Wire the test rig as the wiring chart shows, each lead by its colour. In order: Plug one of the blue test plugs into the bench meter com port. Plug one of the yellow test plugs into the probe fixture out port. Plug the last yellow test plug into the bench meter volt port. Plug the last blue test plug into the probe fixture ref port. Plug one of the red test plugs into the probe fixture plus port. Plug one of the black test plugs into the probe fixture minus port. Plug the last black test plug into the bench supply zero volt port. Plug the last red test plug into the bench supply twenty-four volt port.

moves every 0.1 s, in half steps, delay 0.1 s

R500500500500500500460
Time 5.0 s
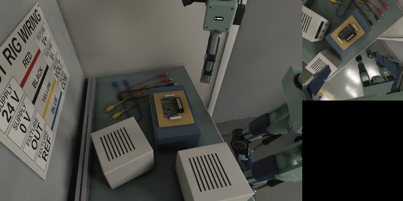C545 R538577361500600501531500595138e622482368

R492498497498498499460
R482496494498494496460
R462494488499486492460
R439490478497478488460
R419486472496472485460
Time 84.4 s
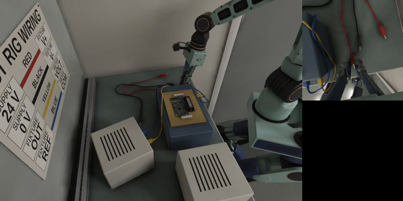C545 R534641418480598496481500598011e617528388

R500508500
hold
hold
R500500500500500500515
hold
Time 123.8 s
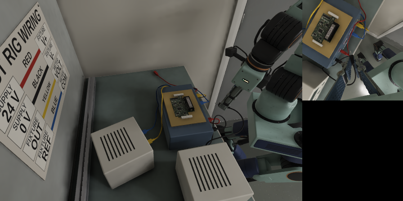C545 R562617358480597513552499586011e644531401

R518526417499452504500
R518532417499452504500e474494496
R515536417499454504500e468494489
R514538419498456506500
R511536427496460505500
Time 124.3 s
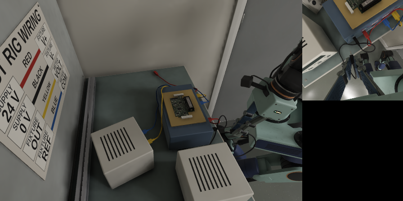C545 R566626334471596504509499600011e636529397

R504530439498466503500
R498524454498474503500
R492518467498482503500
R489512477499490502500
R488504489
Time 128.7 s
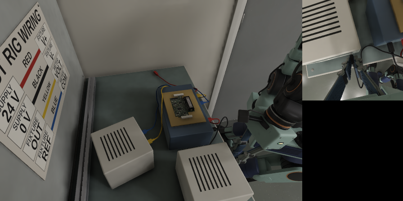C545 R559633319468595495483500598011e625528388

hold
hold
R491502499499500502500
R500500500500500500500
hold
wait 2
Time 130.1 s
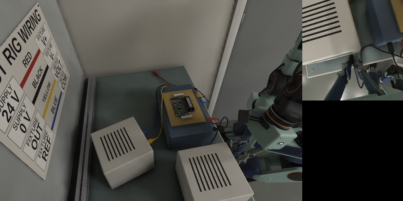C545 R559633319468595495483500599011e624528388

Re486502509
hold
Re485502511
Re482502512
Re482502512
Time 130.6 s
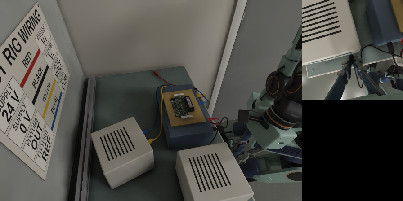C545 R559633319468595495483500599011e620528391

Re482502512
Re479502512
Re477504515
Re474506516
Re470506518
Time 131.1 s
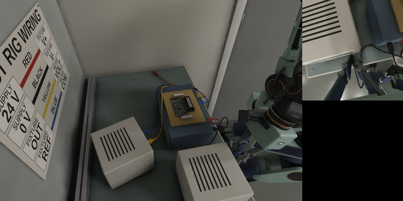C545 R559633319468595495483500599011e615529394

Re472506515
hold
hold
R493500500499500502500
R487500498499500504500
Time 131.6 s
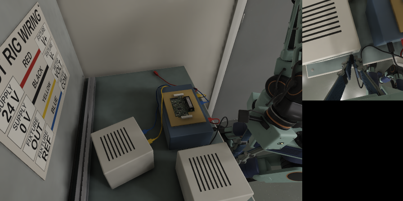C545 R559633319468595494483500599011e610530397

R481502496
R475502494499500504500
hold
R482500497
R490500497499500502500
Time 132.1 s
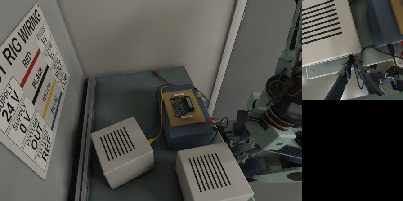C545 R558633319467594495483500598011e611529395

R496500499
R500500500498500499500
R503500500
hold
R503500500
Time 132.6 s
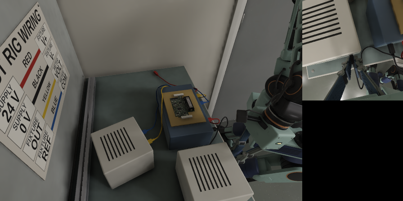C545 R558633319468595494483500598011e610530396

hold
hold
R503500500501500498515
hold
R503500500500500500500
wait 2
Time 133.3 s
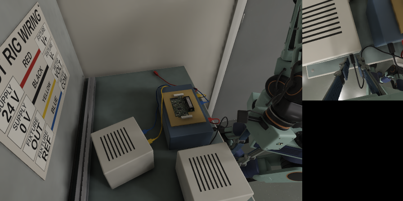C545 R558633319468595494483500599026e611530396

hold
R502494501
R506482502e487504518
R509468511500502500500e483508537
R507454527500508500500e483514554
R501442550500514500504e484520570
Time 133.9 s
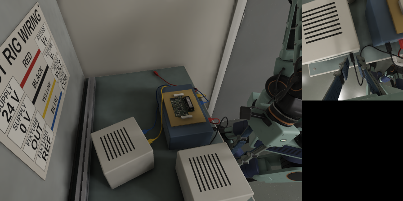C545 R559628320468595495484500599026e608531404

R492438573501520498500e490526579
R478444585501524498500e499526576
R463452589503524500500e506524563
R450462590503526500500e512518548
R440474590503528500500e514514535
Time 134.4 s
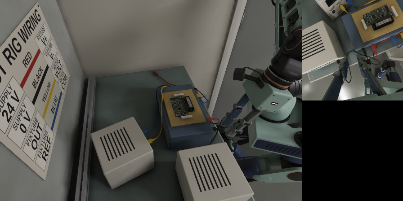C545 R554613341468595500504501600030e607539424

R434486588503528500500e515508523
R436498589503528500500e516506516
R439504592502530501500e517504514
R443504592502530501500e516504512
R445504593502530501500e514502508
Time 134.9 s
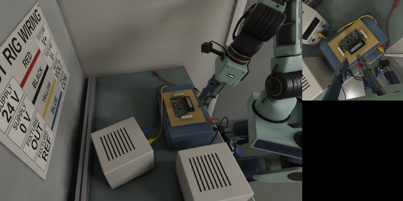C545 R539611363470595508528500596030e610541429

R447502595502530501500e511502505
R450500597502530501500e508500503
R451500598500530500500e504500501
R451504598502530501500
R454510598502530501500e494502501
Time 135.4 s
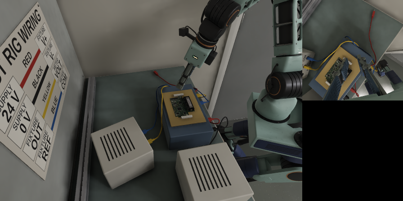C545 R523612392475595517556500583030e613541431

R459518598502528501500e487506508
R460526600502528501500e484508508
R463532596502526501500e480512510
R464538595502526501500e477516515
R465540593502524501500e473520520
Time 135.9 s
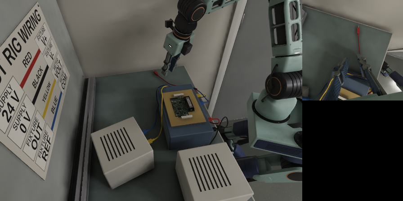C545 R512618420480595523576500565030e607545434

R466542591500524503500
R470542582500520503500
R477538562502514501500
R484530543502510501500
R490524525
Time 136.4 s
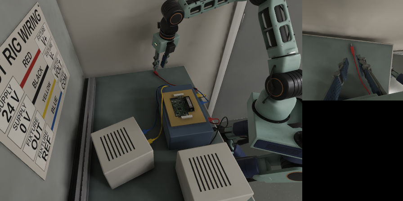C545 R505629441485595526586500550030e600551440

R495516511502502501500
R498510503
hold
hold
hold
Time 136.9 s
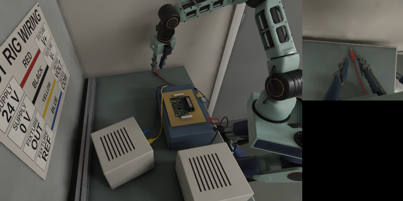C545 R504632443485595527587500549030e599552440

R498510503
R496522505
R493532507
R494536508
R494532508
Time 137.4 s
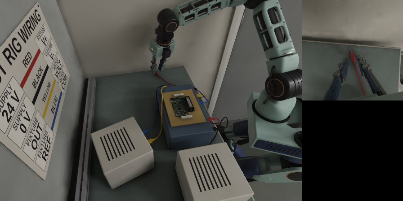C545 R503638445485595527587500549030e598553442

R496522505
R498512503
R500506503500500500470
hold
hold
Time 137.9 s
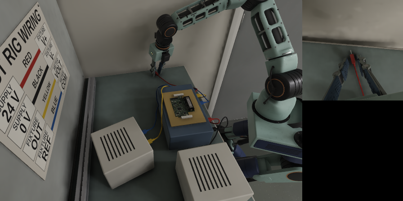C545 R502642446485595527587500549020e596556443

hold
hold
hold
R500498500
R501488498
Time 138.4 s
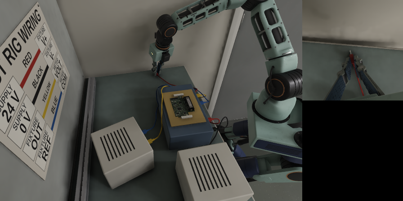C545 R502642446485595527587500549011e596556443

R506474495500496500500
R526462482500488500500
R546456464500480500500e557472492
R566450449500476500500e575466488
R579450438498476499500e587466482
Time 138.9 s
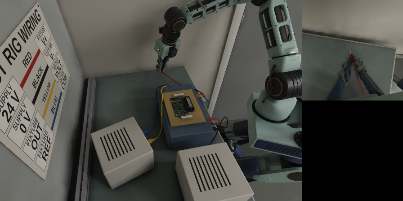C545 R509633440481595526581500558011e604551441

R584448435498476499500e589472483
R584450435498476496500e585488492
R587450434498476496500e581502504
R584452435500476497500e574514514
R580454437500474497500e562522520
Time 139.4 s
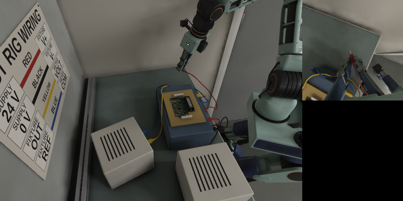C545 R534617421475595521564500577011e633546439

R571464445498476496500e548524522
R550478462498486496500e528518515
R528490478498494496500
R511496488
R504498498
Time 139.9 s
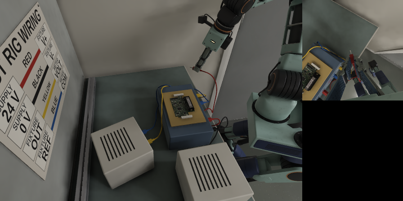C545 R546612412475595517554500584011e641550442

R500500500
hold
B500500501
B500500508
B500500522
B500500538
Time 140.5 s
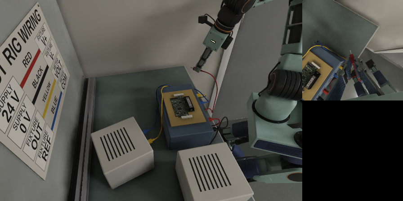C545 R546612411475595516554500584011e640550442

B500500552
B500500561
B500500567
B500500570
R500500500499498502500 B500500568
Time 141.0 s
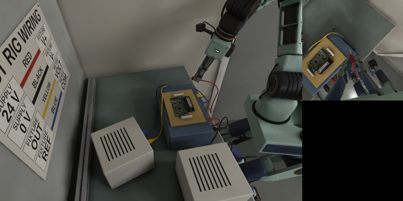C545 R542612391472595511533499594011e625550442

B500500563
B500500553
B500500541
B500500526
hold
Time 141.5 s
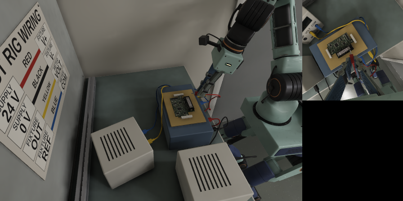C545 R542612372469595504513500599011e614551440

hold
hold
hold
hold
R502488497
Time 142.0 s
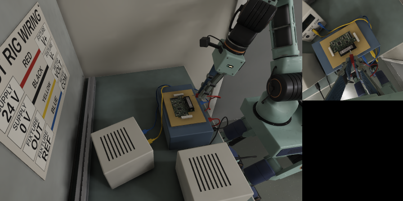C545 R542612372469595503512500599011e614551441

R507480490500498500500
R526488467500492500500
R545506444500488500500e491490486
R559520422502488501500e484482474
R564528408501488498500e479472460
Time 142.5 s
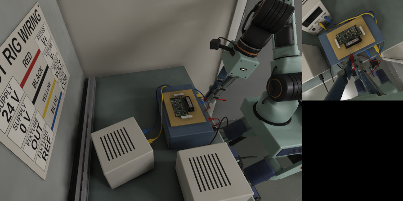C545 R551611360468595502505500600011e613548437

R563528400500486497500e478464445
R556524395497486498500e481460434
R549522387497488498500e485456418
R542524387498488499500e492458405
R533532389498488499500e500460397
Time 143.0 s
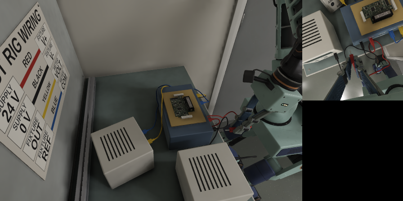C545 R564618334469595499494499600011e609538421

R529540395497488500500e512464395
R519548415496488499500e518474410
R508552437496490499500e519482425
R496544460496492499500
R489530477497494500500
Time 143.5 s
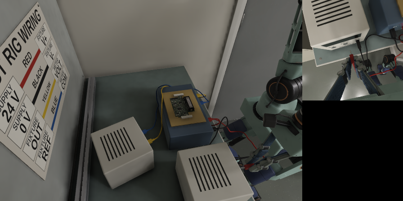C545 R570631310469595496484499599011e614529390

R487514488
R487504493
R491500499
hold
hold
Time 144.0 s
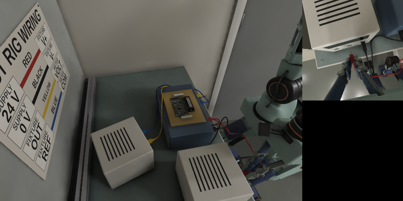C545 R567633309469595495483500598011e615528387

hold
R496498499
R490498500
R487498501
R487498498
R485500497
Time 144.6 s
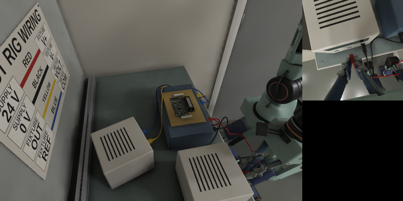C545 R565633309469595495483500598011e616528386

R485500497
R487500498
R487500498
R487500498
hold
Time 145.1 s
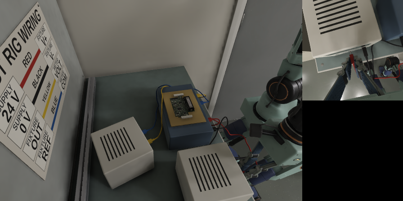C545 R562633308471595495483500598011e617528383

R494498498
hold
R496498499
R490500497499500504500
R482500497498500506500
R478500496498500506500
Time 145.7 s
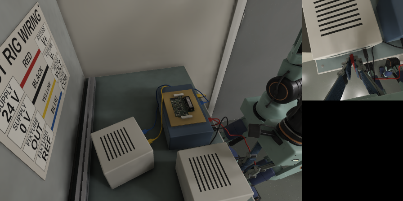C545 R561633308469595495483500598011e617528382

R476500495
R481500496499500504500
hold
R490500497
R496500499499500502500
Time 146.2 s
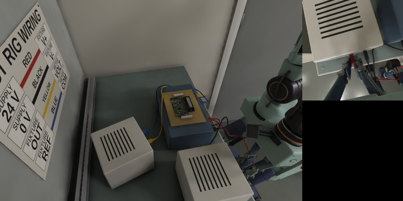C545 R560633308469595495482500598011e618528381

R500498500500500500500
R504498501500500500500
R504500501500500500500
hold
hold
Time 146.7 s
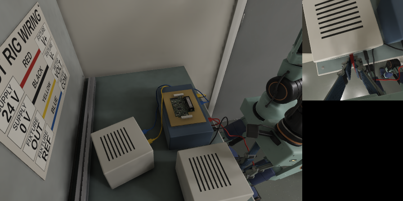C545 R560633308469595494482500598011e617528382

R504500501501500498515
hold
hold
R500498500
R503494500
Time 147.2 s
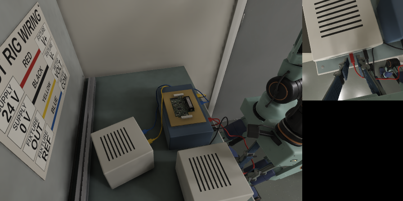C545 R561633308470595495482500598026e617528382

R504484501
R510466503
R519448504e477506550
R533428506
R541414508
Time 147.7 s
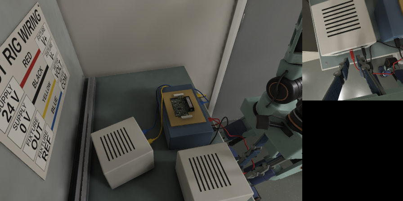C545 R565621309469595494482500598026e613529392

R549404508501500498534
R547404510e486508537
R541416508e488506523
R531438505
R520462502
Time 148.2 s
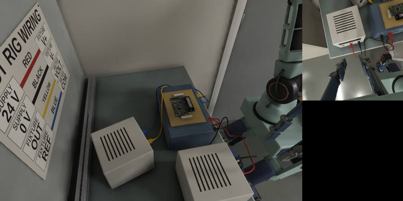C545 R576598311470595494482501598057e609532402

R510482500
R503494500
hold
hold
hold
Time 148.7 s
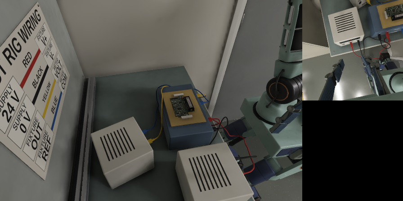C545 R578595311470595495482500598060e610531401

hold
hold
hold
hold
hold
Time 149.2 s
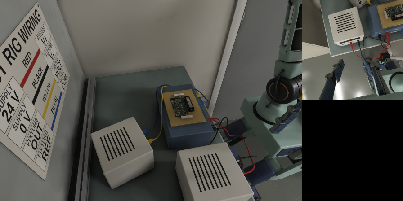C545 R578595311470595495482500598060e610531401

done
